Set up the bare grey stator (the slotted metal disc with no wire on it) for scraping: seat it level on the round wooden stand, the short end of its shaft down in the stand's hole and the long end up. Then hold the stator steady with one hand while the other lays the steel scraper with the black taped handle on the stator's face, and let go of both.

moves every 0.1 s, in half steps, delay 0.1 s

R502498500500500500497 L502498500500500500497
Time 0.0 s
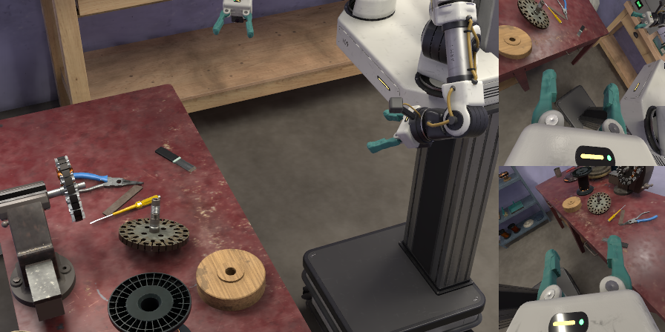C539 R487764709487537408401496513072e536678749 L562747583433552553545472585072e593666613

R497498485500502500500 L487498504498500500500
R489498461498504500494 L462498507494500501494
R480498437496508499500 L435498509488500500505
R473496419494512499497 L414496513484500499497
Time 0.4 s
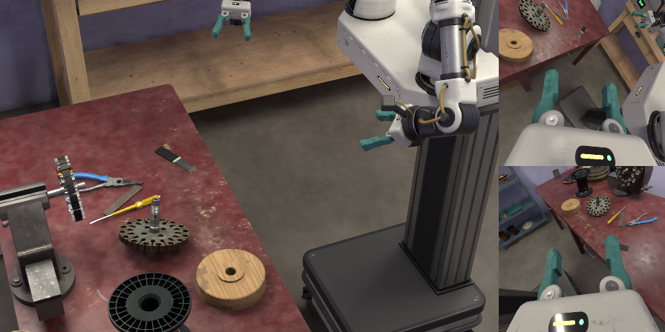C539 R485764701484536408401497516066e535678747 L555747584434554551546475585066e592665616

R469496408495514497500 L401494515482500498500
R470496404495514497496 L399494514480498500494
R470496404492516498500 L399494514478498500500
R470494404492516498497 L399494514478498500490
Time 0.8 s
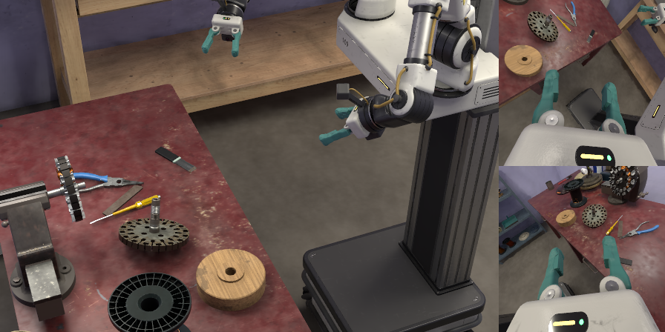C539 R478763682476532408403500525059e530680742 L534746587435562544546487588060e590664621

R468494404492516498500 L399494516476498499496
R468494404494518499497 L399494514476500499500
R469496402492518498500 L397494516475500501500
R469496402493518496497 L397494514475498501495
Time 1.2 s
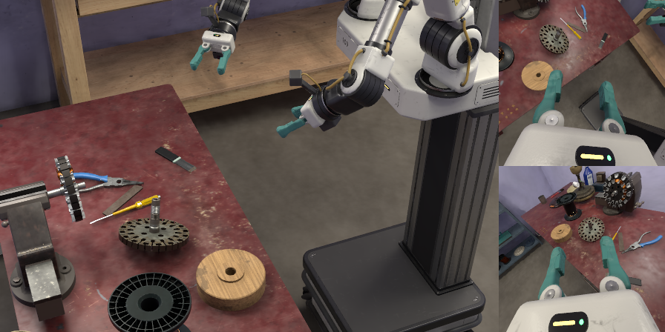C539 R471763661467528410407503536053e524684736 L512746590435569533546501589056e586665624

R468494404493518496500 L399494514476498499500
R470494406493518496500e478520436 L399492514476498499492
R470496404494518499500e485514413 L399494516476500499500
R468496404494518499500e494512399 L399494514475500501500
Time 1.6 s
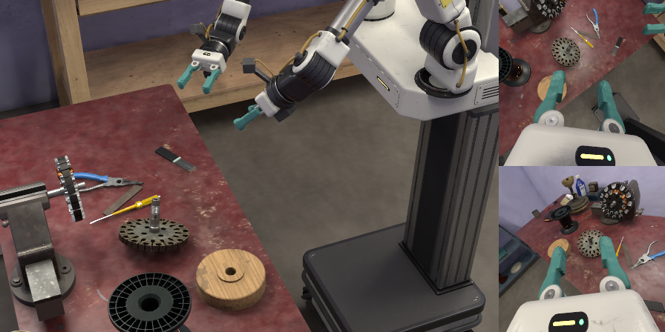C539 R464762641457524413411508546050e519688723 L491745593436574521546515587048e577668626

R468494404494518499500e501514394 L397494514475498501500
R470494404492516498503e509520396 L397492514477498502500
R470494406492516498503e515526397 L399492514480498500500
R471494411494516499503e522530402 L403492515480500500500
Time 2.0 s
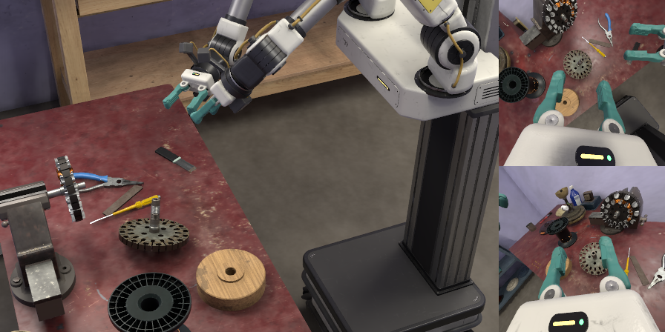C539 R456762618448520417418513555053e520693702 L466744596437577508546529584048e565675628

R475494422496514499495e523530417 L416494514484500501500
R482496437496510499500e519530435 L433494511487500502500
R490494459498506500500e513522458 L458494508491498502500
R497496483500504500500 L483496505
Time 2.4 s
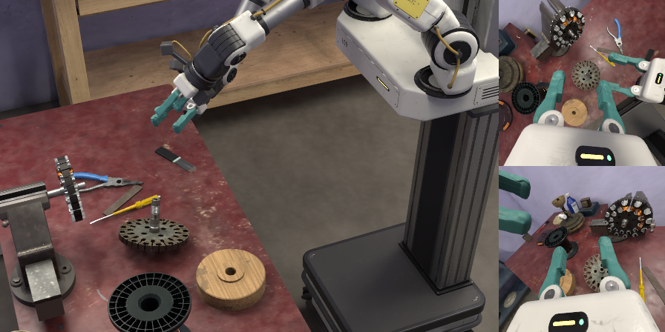C539 R452762606443519420421514559048e524698689 L454744598437578502546535581048e556683631

hold
hold
R502496500
hold
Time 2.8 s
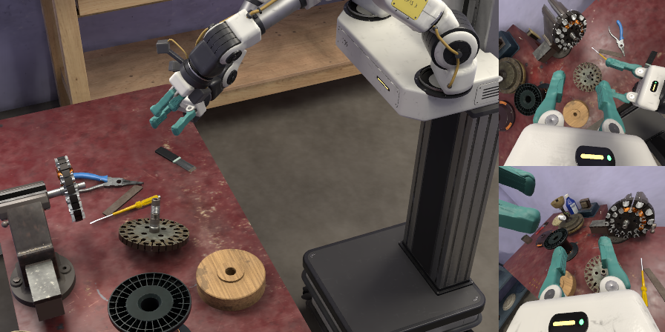C539 R452761606443519420421514560048e524698688 L454743598437577502546536581048e556684631

hold
R502496502 L504498503
hold
L504496503
hold
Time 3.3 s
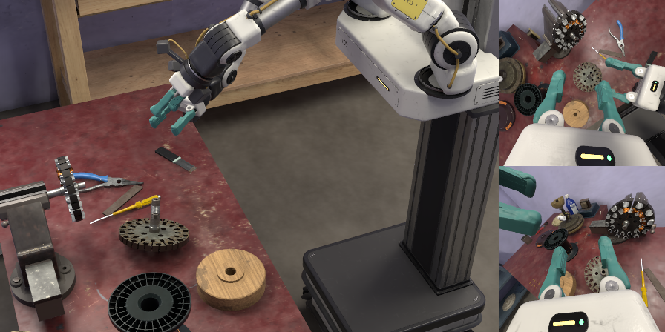C539 R452761606443519420421514560048e524698688 L454743598437577502546536581048e556683631

R502498500
L502500500
R502504500e498510500 L502504500e496512499
R502514502e498520500 L504514503e496520501
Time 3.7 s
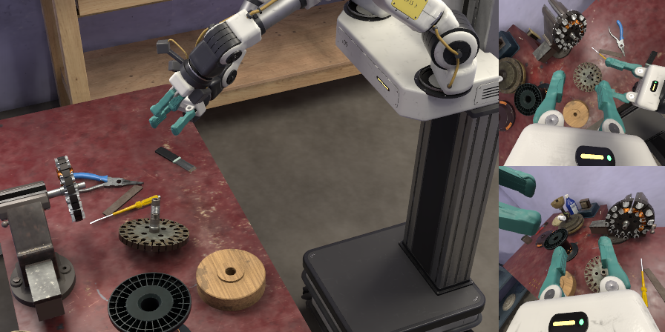C539 R452762606443519420421514560048e524698688 L454744598437577502546536581048e556684631

R502524502e498530500 L504524503e496532499
R502534502e498540500 L502534500e496542499
R502542500e498548500 L502544500e496548497
R502552500e496554497 L502552502e495550497
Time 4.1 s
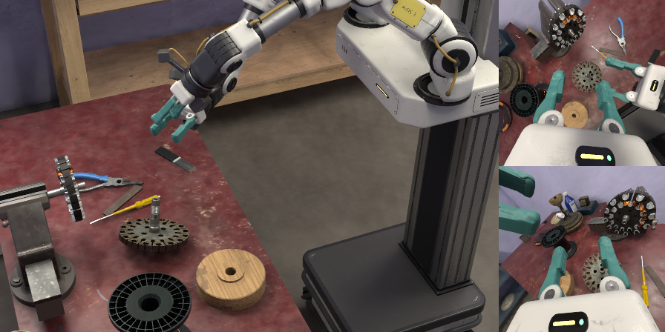C539 R452770606443519420421514560048e524706688 L454753598437577502546536581048e556691632

R504550501e496552497 L502550500e495548497
R504544503e498548500 L504544503e496546499
R502540502e498546500 L504540503e498546500
R502540502e498546500 L504538503e496548499
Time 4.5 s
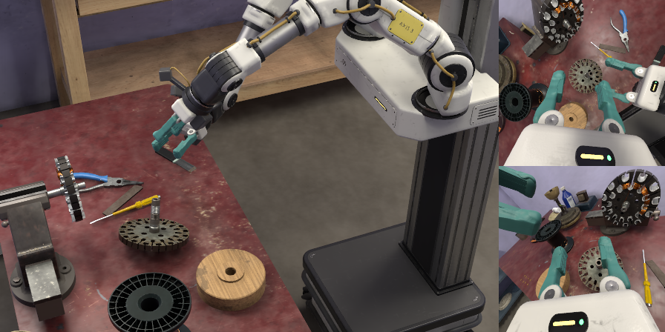C539 R452779606443519420421514560048e524715688 L454762598437577502546536581048e555700631

R502542500e498548500 L502542500e496548499
R502540500e498546500 L502540500e496548499
R502540500e498546500 L502540500e496546497
R504538503e500544500 L502538502e498546498
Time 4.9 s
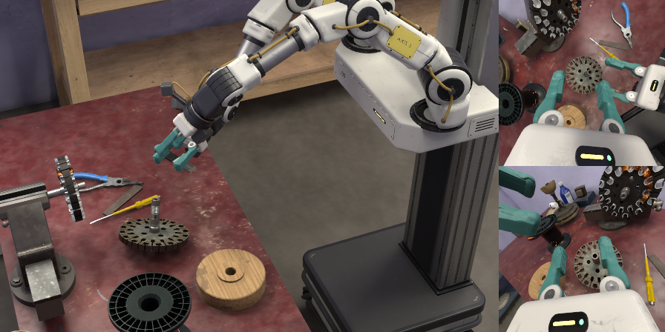C539 R452790606443519420421514560048e524725688 L454772598437577502546536581048e555709631

R504540503e500546500 L502540502e496548499
R502542500e498548500 L502542502e496548499
R502540500e498546500 L502540502e496546499
R502538502e498544500 L504540501e498546500
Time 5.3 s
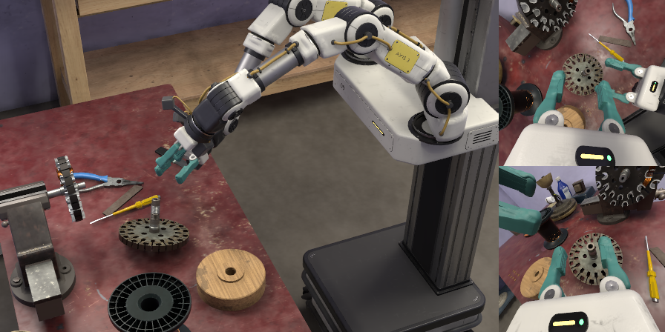C539 R452797606443519420421514560048e524734688 L454780598437577502546536581048e555719631

R502540502e498546500 L504540501e498546500
R502540500e498548500 L502540500e496548497
R502540500e498546498 L502540502e496548497
R502540502e500546498 L502540502e498546500
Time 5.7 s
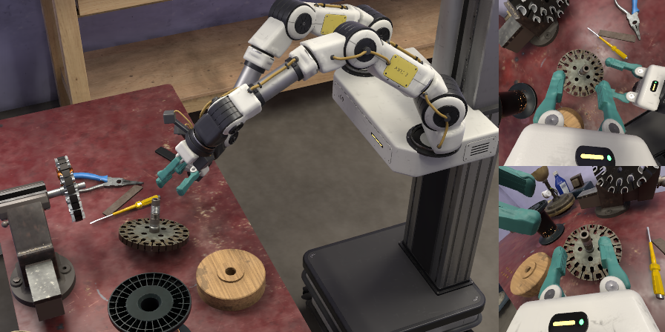C539 R452806606443519420421514560048e524742688 L454788598437577502546536581048e555727631

R502542502e498548500 L502542502e496548499
R502538500e498546500 L502540500e496546499
R502532500e500540502 L502532500e498544500
R502522500e502532502 L502520500e500536500
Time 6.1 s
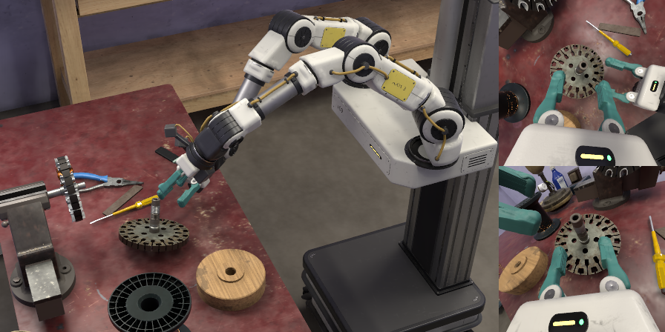C539 R452815606443519420421514560048e524751688 L454797598437577502546536581048e555736631

R502510502 L504510503e498522500
hold
hold
hold
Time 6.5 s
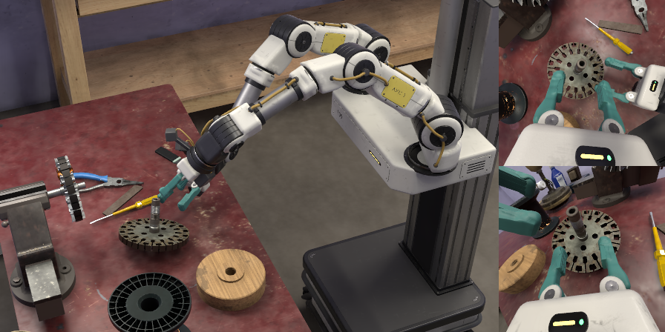C539 R452816606443519420421514560048e524753688 L454798599437577502546536581048e556738632

hold
R500500498500500500492 L498502500500500500492
R491504484e499522484 L488514500
R478508467500500500488e502538472 L476530497498500500488
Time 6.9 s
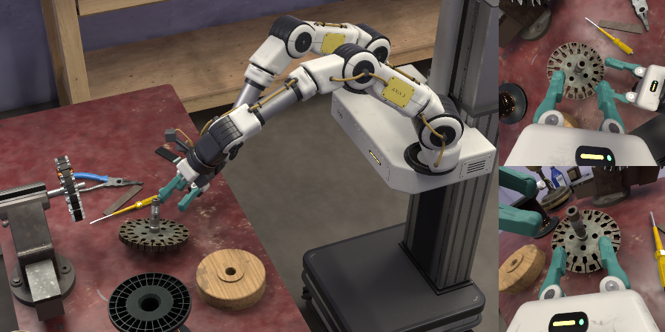C539 R451816605443519420421514560048e524754687 L453799598437577502546536581048e555740631

R470510455e504554458 L466544497
R469510451 L464546499
R476508458 L471538502
R483504474 L481524502
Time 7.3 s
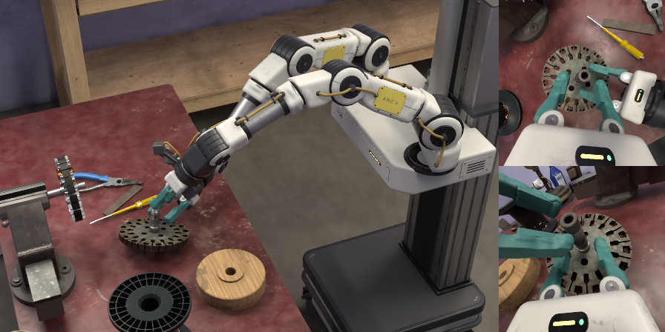C539 R445819595443520420421514560036e524766680 L446809598437578501546536581036e548750629

R492500490 L491510502
hold
hold
R502498502498500500464 L504498503500500500464
hold
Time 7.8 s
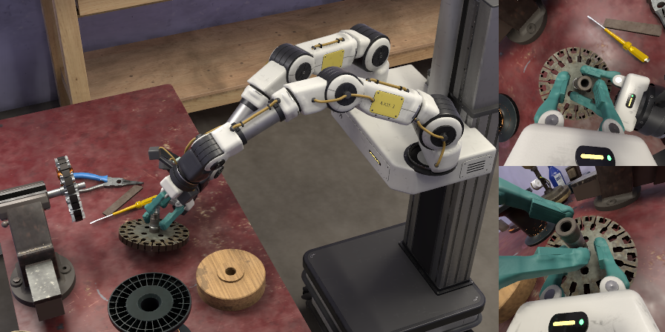C539 R444819594443519420421515560036e524768680 L444810598437578501546536581036e547752629

hold
L502498500
hold
hold
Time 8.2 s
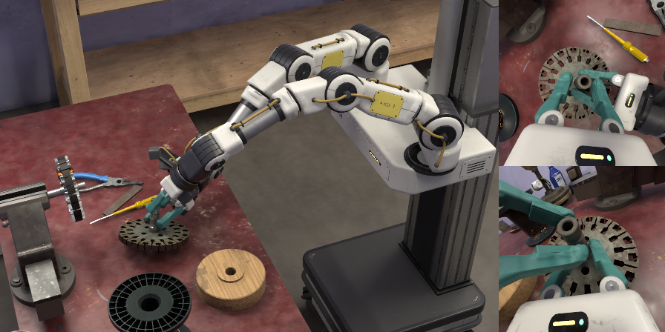C539 R443819594443519420421515560020e524769680 L445810598437578501546536581018e547752629

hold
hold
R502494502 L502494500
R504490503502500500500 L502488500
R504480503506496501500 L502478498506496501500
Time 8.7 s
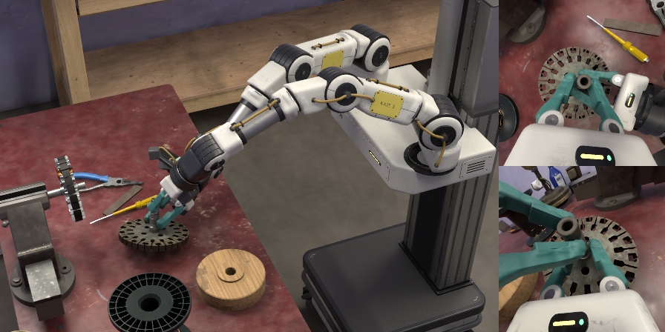C539 R443819593443520420421515560020e524768680 L444810598438578502546535581018e547752629

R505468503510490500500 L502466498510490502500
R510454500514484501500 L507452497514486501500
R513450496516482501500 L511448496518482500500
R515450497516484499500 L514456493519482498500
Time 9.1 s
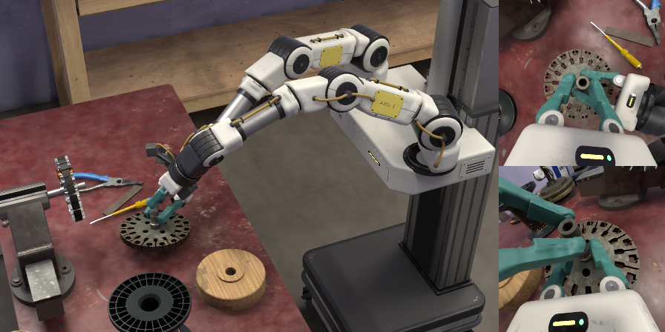C539 R445811593452530417415508552022e523762683 L445801597437578504537525590020e548750628

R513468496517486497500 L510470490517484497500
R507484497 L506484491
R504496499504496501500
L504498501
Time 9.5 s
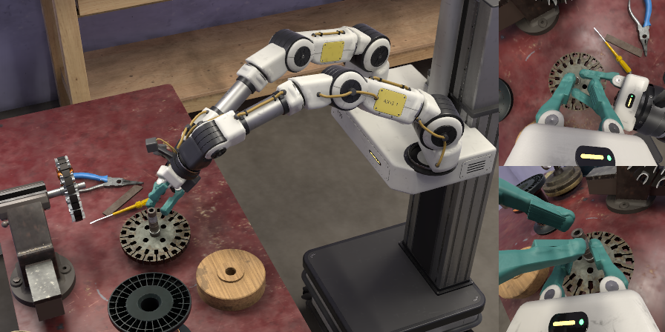C539 R446808592457535417412506548022e523760684 L446798595438578505532519593019e549749627

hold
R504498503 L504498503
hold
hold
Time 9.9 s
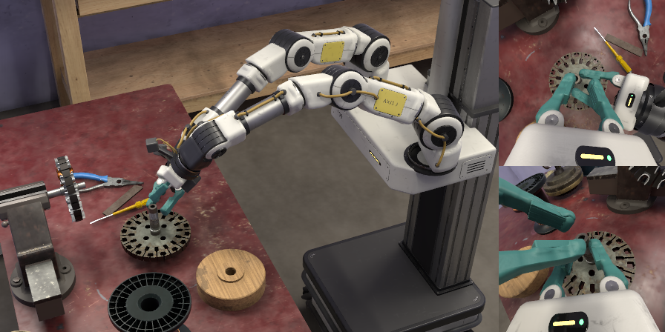C539 R446808592457535417412506548003e523760684 L446798595438578505532519593000e549749627

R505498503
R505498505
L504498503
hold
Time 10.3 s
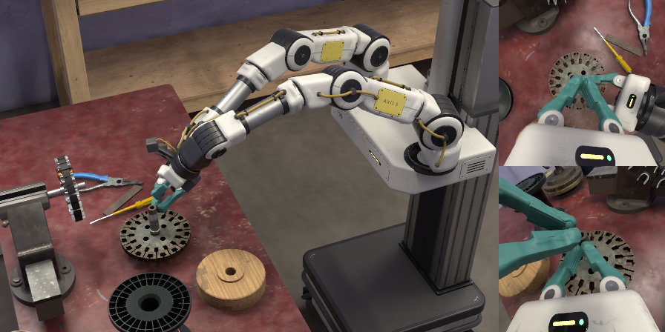C539 R446808593457535417412506548000e524760684 L446798595438578505532519593000e549749627

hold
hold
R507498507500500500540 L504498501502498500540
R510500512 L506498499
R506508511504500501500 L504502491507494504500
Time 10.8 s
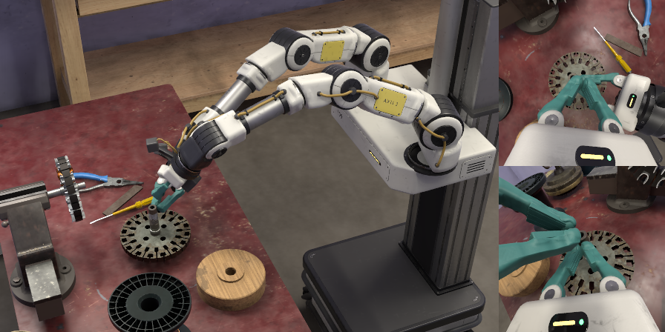C539 R447808594457535417412506548000e524758685 L447798595438578506532518593000e549749628

R503520507508500500500 L501508484515490507500
R499526504510500500500 L502516482518486510500
R499528504510500500500 L503522486520484510500
R499524506510500502500 L505524493520484510500
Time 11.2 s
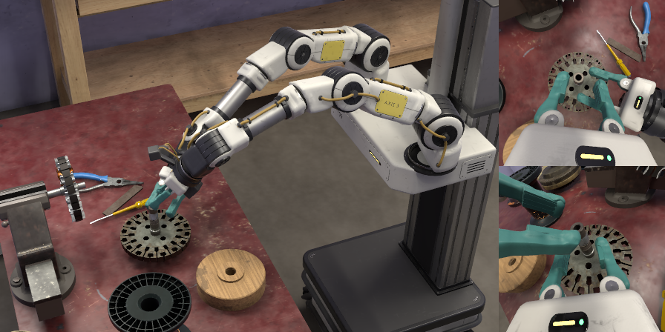C539 R447813595457540419412503548040e524760684 L447801592434574508523510597040e550749624

R501522504508500502500 L507524497518486510500
R504514503506500501500 L506514499511492506500
hold
R501498504500502500500
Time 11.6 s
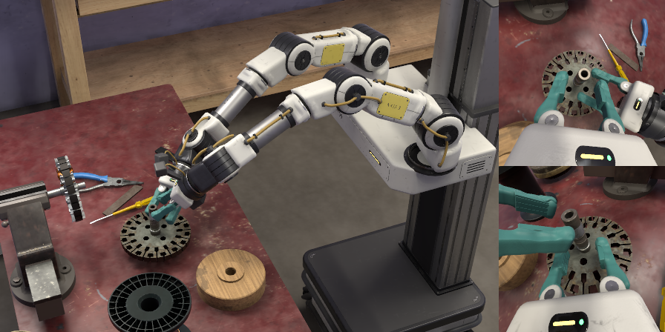C539 R446817595457544421412500548040e524762682 L447806591429570511515500599040e551748623

hold
R502498502
R502500500 L500498502
R497504495 L495504503
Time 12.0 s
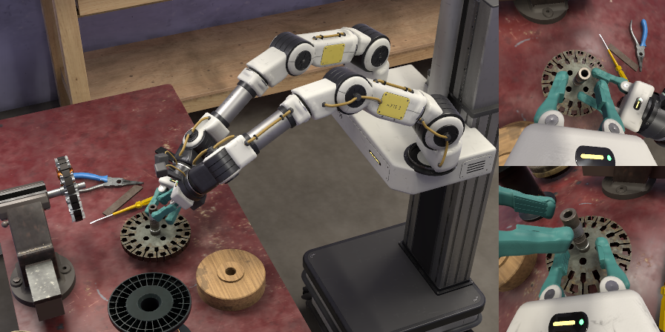C539 R446817595456544421413500549040e524762682 L447805591429570511515500599040e551748623

R494508489 L489512506
R493510484 L485516505
R493508484 L485514505
hold
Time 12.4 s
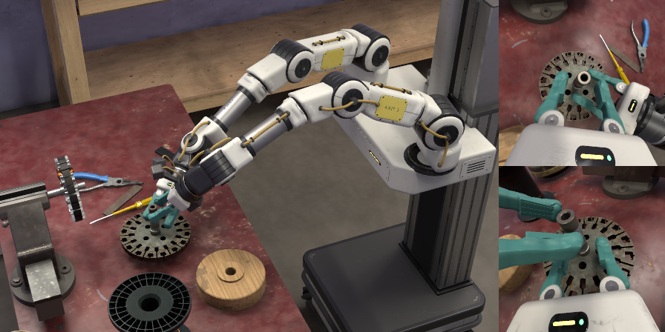C539 R444819592456544421413500548040e524769680 L444809592429570511515500599040e548753622

R502498498
hold
R504496503500500500460 L502498502500500500460
hold
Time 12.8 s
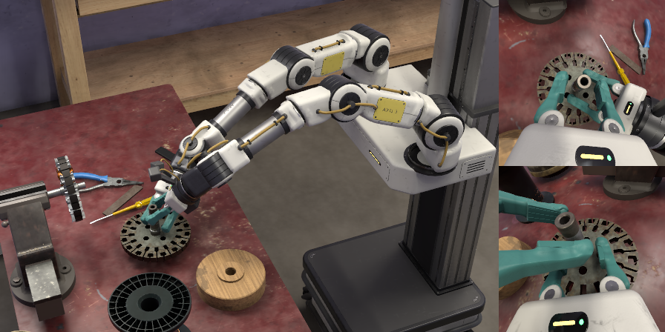C539 R444819591456544421413500549040e524770679 L444809592429570511515500599040e548753622

hold
hold
R504498503
hold
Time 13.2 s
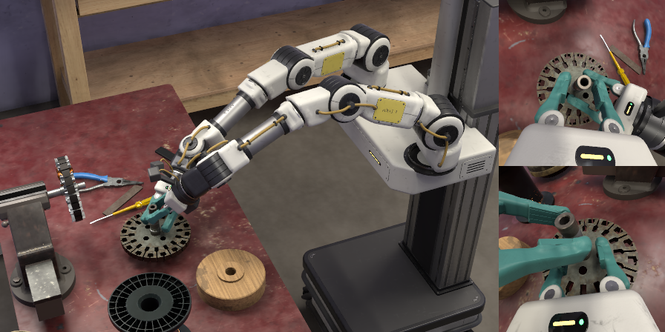C539 R444819591456544421413500549040e524770679 L444809592429570511515500599018e548753622

hold
hold
hold
hold
